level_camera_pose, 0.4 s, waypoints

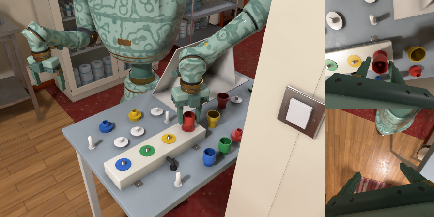R -453 591 960, 0 100 0, 94 0 -35, 110. L 84 589 736, 0 100 -1, 96 0 27, 49. Base. Camera 675, 0 60 80, 100 1 0
R387648490500600500594500465110 L521647434500600499596500527049 B500500500

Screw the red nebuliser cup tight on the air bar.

L521647434500600500546500589049
